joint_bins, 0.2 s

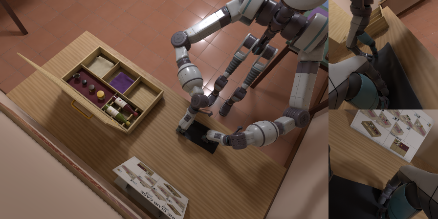R joints 79 34 -69 93 30 -74 65, 820 -113 841, 0 0 -100, 99 -14 0, 11, tips 21 42 153, 29 73 154, 6 73 154. L joints 72 29 -50 80 78 -70 -45, 781 71 840, 0 0 -100, -21 98 0, 2, tips 21 -47 152, 30 -68 154, 6 -70 154. Torso joints 481. Base. Camera 1333 -40 2197, -37 -17 -91, -58 81 8

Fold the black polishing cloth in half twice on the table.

129 129 127 125 134 139 112 23 128 128 128 128 128 128 128 128 128 123 132 128 140 118 134 152 9 128 128 128 128 128 128 128 128 128 128 128 128 128
